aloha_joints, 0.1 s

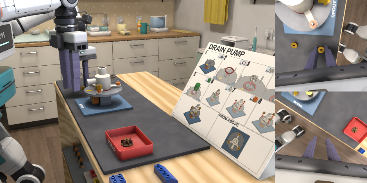R joints 122 50 -105 100 -68 97 3, 446 -260 163, 0 0 -100, 71 -71 0, 34. L joints 114 22 -110 102 -70 76 16, 424 67 57, 0 0 -100, -85 -53 0, 23. Torso joints 306. Camera 613 -1081 416, 4 95 -32, 100 -4 0
[1.985, 0.390, -1.920, 1.782, -1.227, 1.324, 0.271, 0.18, 2.134, 0.879, -1.836, 1.738, -1.192, 1.688, 0.050, 0.27, 0.306]

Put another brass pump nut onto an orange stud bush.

[2.009, 0.385, -1.921, 1.775, -1.201, 1.331, 0.419, 0.00, 2.134, 0.879, -1.836, 1.738, -1.192, 1.688, 0.051, 0.27, 0.306]
